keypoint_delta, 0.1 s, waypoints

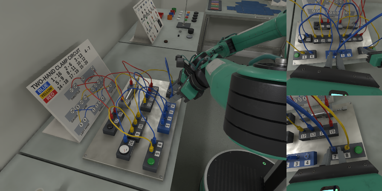R 144 616 785, -57 81 15, 26 0 97, 22. L 114 490 563, -50 81 30, 51 0 86, 12. Base. Camera 684, 0 65 76, 100 1 0

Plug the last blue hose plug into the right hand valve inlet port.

R507495499500501499500500499 L500500501494501488506501509 B500500500
